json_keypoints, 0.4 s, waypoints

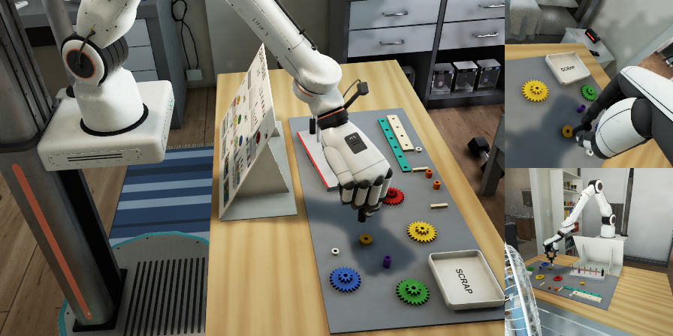R 634 -292 110, 1 -2 -100, 50 -87 3, 3, tips 21 47 177, 23 81 179, 9 63 91, -14 59 81, -31 59 73. Base. Camera 427 -1044 842, -2 78 -63, 100 -3 -7
{"arm": {"points": [632.3, -289.1, 230.4, 628.2, -282.1, 110.1, 639.8, -302.1, 110.8], "thumb": [21.1, 47.4, 176.8], "index": [23.2, 80.5, 179.0], "middle": [9.1, 63.3, 91.0], "ring": [-14.3, 59.5, 81.2], "little": [-30.8, 58.7, 73.2]}, "base": [0.0, 0.0, 0.000]}

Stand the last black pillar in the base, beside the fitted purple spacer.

{"arm": {"points": [627.4, -195.2, 259.2, 623.2, -189.3, 139.0, 634.4, -205.8, 139.4], "thumb": [22.3, 56.0, 174.7], "index": [23.8, 71.5, 176.4], "middle": [9.1, 63.3, 90.7], "ring": [-14.5, 60.6, 80.7], "little": [-30.3, 58.6, 73.1]}, "base": [0.1, -0.1, 0.000]}
